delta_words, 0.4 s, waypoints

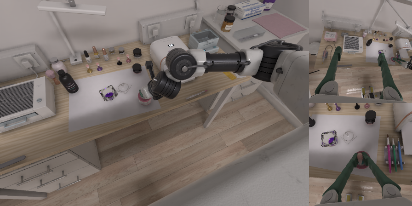R -48 564 445, -35 78 52, 83 0 55, 8. L -535 152 148, -13 68 72, 96 -8 25, 124. Camera 648, 0 83 55, 100 0 0

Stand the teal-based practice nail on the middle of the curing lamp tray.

R right 10 up 30 away 10 tipaway 0 close 2
